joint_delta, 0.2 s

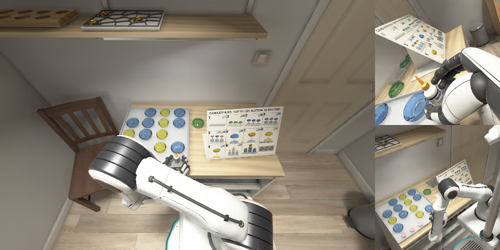R joints -71 55 117 -85 93 -138, 411 215 50, 92 -17 -36, -18 -98 0, 48, tips 22 31 176, 34 100 178, 9 100 178, -14 57 94, -30 55 85. Torso joints 586. Base. Head 0 50. Camera 17 159 828, 64 0 -77, 0 -100 0

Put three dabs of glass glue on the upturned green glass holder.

R500500500500500500493t500503500i500495500m500495500r500500500l500500500 B500500500
